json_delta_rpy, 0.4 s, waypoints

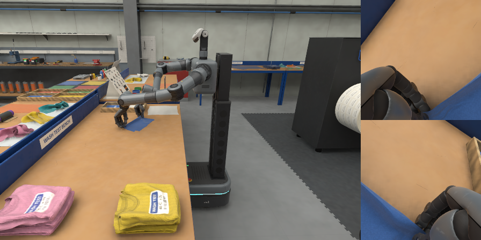R 535 89 23, -24 9 -97, 91 -34 -26, 0, tips 17 43 121, 25 58 125, 6 58 125, -13 52 121. L 632 283 23, -23 12 -97, -87 43 26, 0, tips 17 -45 121, 24 -58 125, 6 -55 124, -13 -53 121. Base. Camera 300 1761 606, -4 -94 -35, -100 4 1

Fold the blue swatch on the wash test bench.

{"right": {"position": {"x": 5.9, "y": -3.4, "z": 1.4}, "grip": 0.16, "thumb": {"thumb_x": 0.1, "thumb_y": -11.7, "thumb_z": 2.2}, "index": {"index_x": 0.0, "index_y": 3.1, "index_z": -0.1}, "middle": {"middle_x": 0.0, "middle_y": 2.9, "middle_z": -1.1}, "ring": {"ring_x": -0.4, "ring_y": 8.7, "ring_z": 0.0}}, "left": {"position": {"x": 5.9, "y": -2.6, "z": 1.4}, "grip": 0.16, "thumb": {"thumb_x": 0.0, "thumb_y": 13.8, "thumb_z": 2.5}, "index": {"index_x": 0.1, "index_y": -3.8, "index_z": -0.3}, "middle": {"middle_x": 0.0, "middle_y": -5.5, "middle_z": 0.6}, "ring": {"ring_x": -0.5, "ring_y": -8.0, "ring_z": 0.0}}, "base": {"forward": -0.1, "left": 0.0, "turn_left": 0.0}}
